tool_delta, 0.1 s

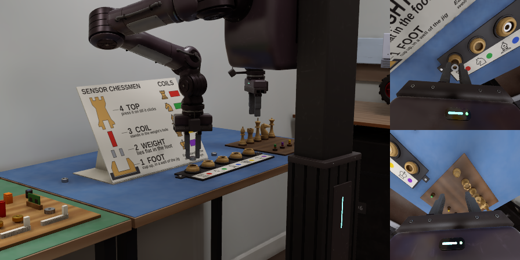R 219 304 2045, 0 100 0, -23 0 97, 50. L -7 374 1654, 0 100 0, 99 0 16, 18. Base. Camera 429, 0 18 98, 100 0 0

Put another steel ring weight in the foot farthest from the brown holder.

R500500500500500500500 L500500513500500500482 B500500500
